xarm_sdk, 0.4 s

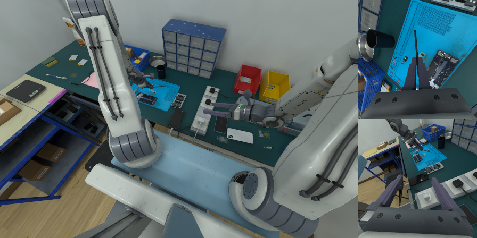R 582 7 218, 13 89 -44, 88 -30 -36, 80. L 705 429 81, 49 -5 -87, -76 -50 -41, 5. Camera 221 25 694, 45 18 -87, 38 -93 0
right.set_servo_cartesian([582.2, 6.9, 218.3, -140.9, -55.4, 37.3])
right.set_gripper_position(850)
left.set_servo_cartesian([704.9, 428.8, 81.2, -154.9, -16.6, -64.1])
left.set_gripper_position(51)

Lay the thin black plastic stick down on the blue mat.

right.set_servo_cartesian([582.2, 6.8, 218.4, -140.9, -55.4, 37.3])
left.set_servo_cartesian([703.0, 371.7, 54.8, -171.2, -29.3, -32.6])
left.set_gripper_position(0)
